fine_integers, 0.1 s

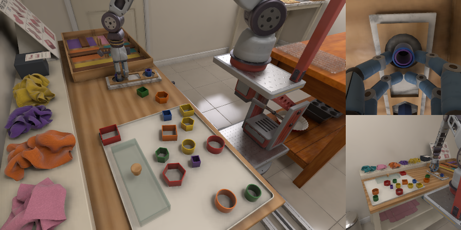R 734 -306 882, 0 0 -100, -11 -99 0, 31, tips 18 -23 147, 18 24 147, -18 9 142, -18 -9 142. Base. Camera 914 527 1359, -37 -65 -67, -88 47 4
73358,-30567,88211,-31330,1782,5,3073,1842,-2261,14684,1842,2412,14670,-1842,891,14234,-1842,-865,14244,0,0,0

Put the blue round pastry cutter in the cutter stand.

73378,-30558,88147,-31335,1782,-8,3794,1842,-2761,14684,1842,2921,14672,-1842,1638,14384,-1842,-1612,14395,2,12,0
